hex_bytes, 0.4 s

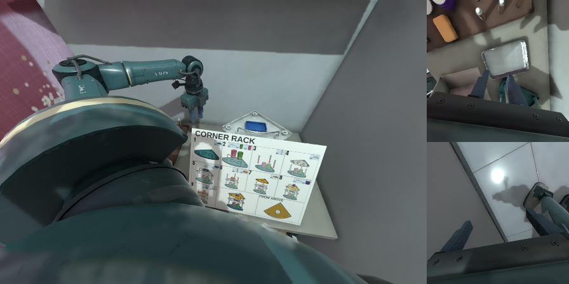R 236 941 -374, 3 100 -1, -94 3 34, 110. L -73 384 523, 0 100 -1, 63 1 77, 36. Base. Head 52 46. Camera 1384, 0 72 70, 100 0 0

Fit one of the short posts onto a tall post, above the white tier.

800800800800800800000B355E1A487F37FA999AB8800800800800800
